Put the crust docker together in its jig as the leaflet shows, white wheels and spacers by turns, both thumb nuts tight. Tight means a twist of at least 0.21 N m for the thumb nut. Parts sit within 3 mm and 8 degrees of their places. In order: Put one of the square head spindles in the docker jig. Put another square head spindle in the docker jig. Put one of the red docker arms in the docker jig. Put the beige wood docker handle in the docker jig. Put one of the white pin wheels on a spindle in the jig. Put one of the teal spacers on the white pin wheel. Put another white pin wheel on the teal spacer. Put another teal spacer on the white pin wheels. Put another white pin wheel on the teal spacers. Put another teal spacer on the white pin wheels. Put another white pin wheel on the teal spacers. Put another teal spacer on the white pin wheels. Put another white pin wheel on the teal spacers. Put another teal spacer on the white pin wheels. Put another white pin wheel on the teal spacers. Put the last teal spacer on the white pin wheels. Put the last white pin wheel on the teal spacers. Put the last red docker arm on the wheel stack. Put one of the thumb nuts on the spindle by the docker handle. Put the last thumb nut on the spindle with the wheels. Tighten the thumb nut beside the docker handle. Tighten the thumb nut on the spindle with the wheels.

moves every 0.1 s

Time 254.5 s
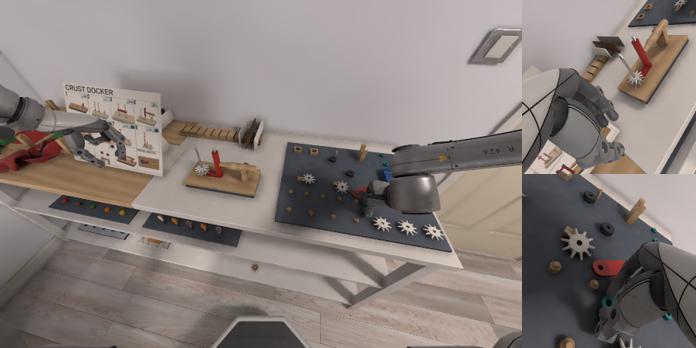C545 R585632341500600500534500594005t517536622i518566623m507548568r489546561e638524291 L398584346500600500439500421030t515472635i526426636m507426635r489456571e352521248 E500546

R501497499t500506498m500501500
R501497499
hold
R500498499t500506498
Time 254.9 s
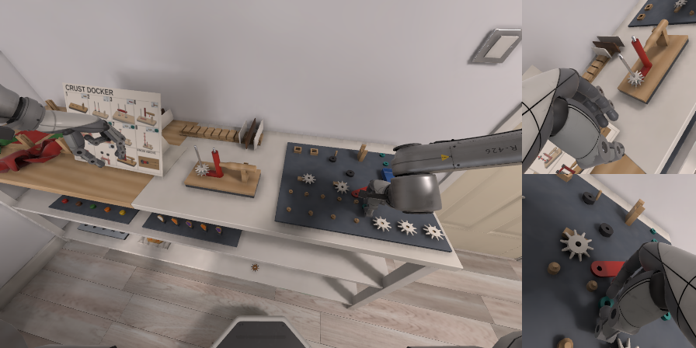C545 R586631341500600500534500594004t517537622i519566623m507549568r489546561e638524291 L398584346501600500439500421030t515472635i526426636m507426635r489456571e352521248 E500546

R500497499t500506498
R500495499t500506498
R500495499t500506498
R500494499t500506498
